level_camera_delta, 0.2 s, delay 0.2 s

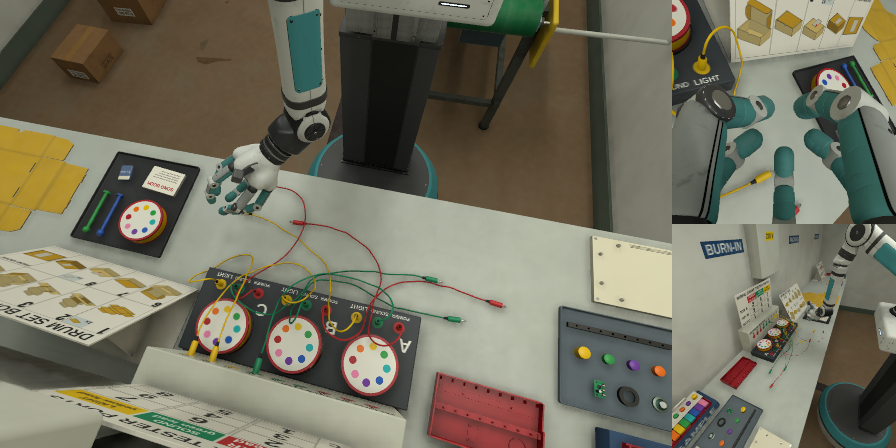R -271 640 331, -75 54 -38, -24 31 92, 36, tips 0 -26 147, 25 -8 146, 15 21 146, -15 21 146, -25 -9 146. Base. Camera 819, -5 92 39, 100 6 0

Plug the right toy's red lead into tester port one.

R493554580505536487501t500499500i500500500m500500500r500500500l499500500 B500500500
